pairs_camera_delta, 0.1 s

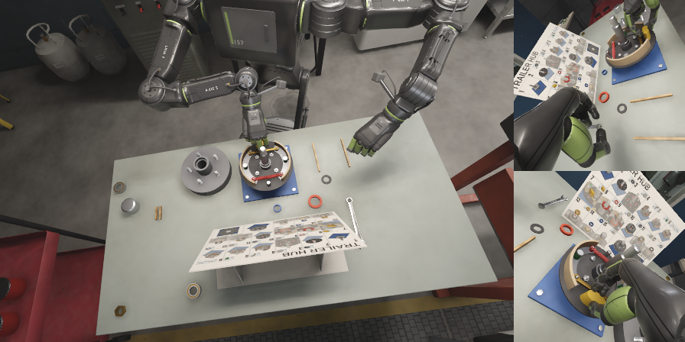R 18 -102 919, 10 43 90, 13 89 -44, 14, tips 16 33 124, 24 61 125, 6 62 125, -10 43 56, -22 42 51. L 319 -74 810, 12 40 91, 83 -54 13, 8, tips 17 -31 106, 18 -64 107, 6 -43 74, -10 -40 66, -22 -39 60. Base. Camera 1761, -11 -40 -91

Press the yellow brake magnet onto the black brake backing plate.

R: position x=+1 y=+2 z=+4 grip=-14 thumb thumb_x=+2 thumb_y=+19 thumb_z=-7 index index_x=-2 index_y=-10 index_z=-3 middle middle_x=+0 middle_y=-9 middle_z=-4 ring ring_x=+0 ring_y=-1 ring_z=+0 little little_x=+0 little_y=+0 little_z=+0 | L: position x=+0 y=+0 z=+0 rotation rx=+0.0 ry=+0.1 rz=+0.0 grip=-1 thumb thumb_x=+0 thumb_y=+0 thumb_z=+0 index index_x=+0 index_y=+0 index_z=+0 middle middle_x=+0 middle_y=+0 middle_z=-1 ring ring_x=+0 ring_y=+0 ring_z=+0 little little_x=+0 little_y=+0 little_z=+0 | base forward=+0 left=+0 turn_left=+0.0
